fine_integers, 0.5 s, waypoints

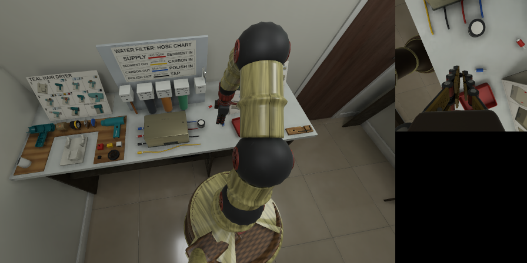R 455 -264 150, 1 1 -100, 80 -60 0, 6. Head -32 59. Camera 36 152 987, 44 -27 -86, -52 -85 0
45460,-26389,14958,-28069,-13945,-184,563,-5510,10284

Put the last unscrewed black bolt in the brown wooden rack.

38283,-39446,14910,-31253,-3155,-32,2,-5507,10284
